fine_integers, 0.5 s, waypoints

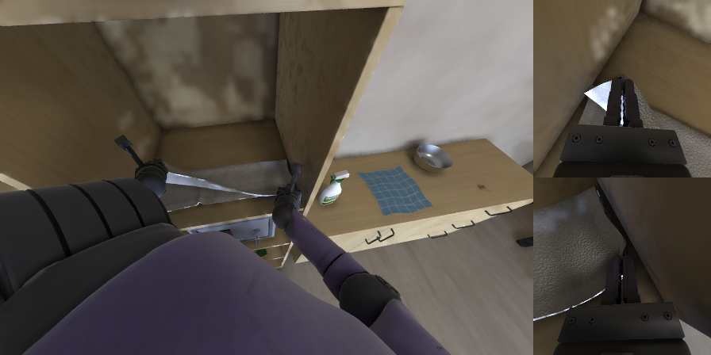R 374 159 1242, 77 30 -57, 39 -92 5, 3. L 161 538 1318, 35 82 -46, 92 -39 1, 3. Head 35 55. Camera 73 46 1748, 47 33 -82, 57 -82 0
37407,15910,124244,-26043,-5741,-13784,257,16101,53814,131799,-19003,-12690,-11633,283,6092,9598

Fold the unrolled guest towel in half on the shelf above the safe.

37381,15896,124202,-26052,-5722,-13773,0,12142,50725,128565,-20570,-12465,-11138,99,6098,9598
